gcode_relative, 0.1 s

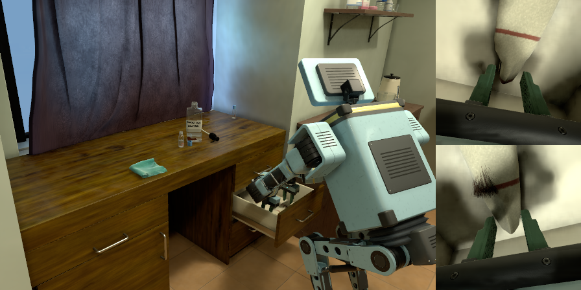R 584 -78 378, 10 -11 -99, 94 34 5, 36. L 507 137 377, 0 15 -99, -94 -34 -5, 36. Base. Camera -803 1140 1399, 83 -43 -36, -45 -89 4

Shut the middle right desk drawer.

T1 G91 G1 X-0.5 Y-0.2 Z11.3 A0.3 B-0.7 C0.0 S35.7
T2 G91 G1 X-0.2 Y-0.4 Z11.6 A0.4 B-0.9 C0.0 S36.0
